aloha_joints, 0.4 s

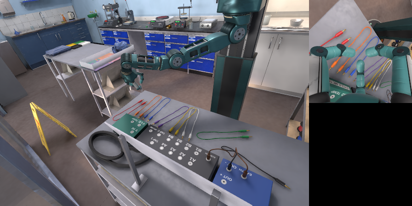R joints 42 69 37 -32 -93 -166, 425 -441 982, -50 9 -86, -27 93 25, 24, tips 0 -21 136, 18 10 137, -17 10 137. Torso joints 611. Base. Camera 1043 224 1503, -59 -54 -60, -59 79 -12
[0.733, 1.213, 0.647, -0.562, -1.616, -2.902, 0.17, 0.000, -0.021, 0.136, 0.018, 0.010, 0.137, -0.017, 0.010, 0.137, 0.611, 0.000, 0.000, 0.000]

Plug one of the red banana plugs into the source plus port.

[0.733, 1.205, 0.653, -0.561, -1.614, -2.901, 0.16, 0.000, -0.021, 0.136, 0.018, 0.010, 0.137, -0.017, 0.010, 0.137, 0.578, 0.000, 0.000, 0.000]
